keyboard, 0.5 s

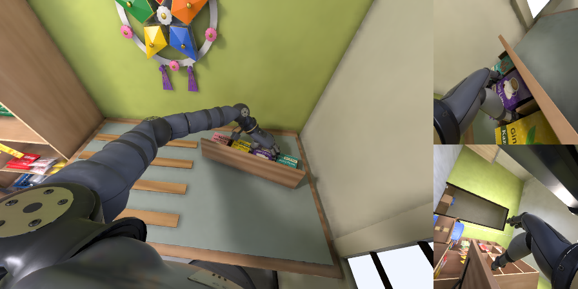R -209 629 -44, -87 0 50, -47 -33 -82, 96, tips 15 -12 123, 21 106 124, 4 106 125, -13 107 122, -28 104 102. L 198 552 418, 12 99 -5, -90 13 43, 80, tips 15 2 124, 21 -94 126, 4 -93 126, -13 -93 122, -28 -95 107. Base. Head 26 49. Camera 603, 0 75 66, 100 0 0

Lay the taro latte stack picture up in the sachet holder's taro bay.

L> z16 thumb 0 15 -1 index 0 -12 -1 middle 0 -14 0 ring 0 -12 0 little 0 -10 -5
